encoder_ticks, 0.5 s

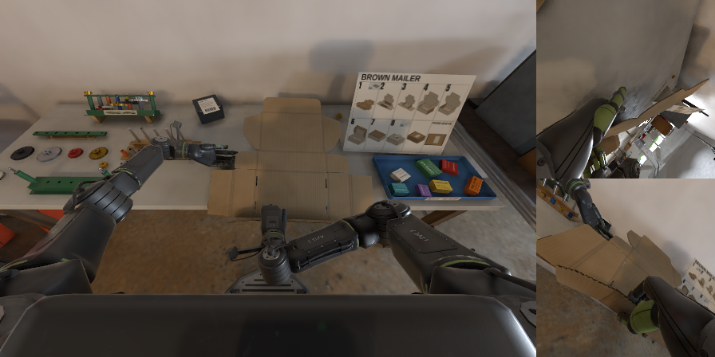R joints 46 17 -107 119 -18 -107 102, 338 2 711, 37 0 -93, 93 0 37, 0, tips 15 39 124, 21 51 126, 5 52 125, -13 50 121, -28 48 109. L joints 53 31 -58 38 140 -80 58, 568 153 814, -10 -93 36, -25 37 90, 0, tips 56 -104 74, 21 -106 124, 4 -107 125, -13 -107 121, -32 -102 104. Torso joints 339. Base. Head 0 55. Camera 94 1 1297, 57 0 -82, 0 -100 0
2568,2239,828,3407,1842,836,3210,0,15,39,124,21,51,126,5,52,125,-13,50,121,-28,48,109,2650,2396,1390,2476,3635,1143,2706,0,56,-104,74,21,-106,124,4,-107,125,-13,-107,121,-32,-102,104,339,0,0,2048,2049,2674

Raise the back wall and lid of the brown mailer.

2567,2239,829,3403,1842,838,3212,0,19,71,108,19,32,117,5,50,124,-11,46,120,-27,48,108,2651,2328,1395,2463,3617,1166,2710,1,56,-104,74,22,-106,124,4,-107,125,-13,-108,121,-32,-103,103,340,0,0,2048,2048,2673
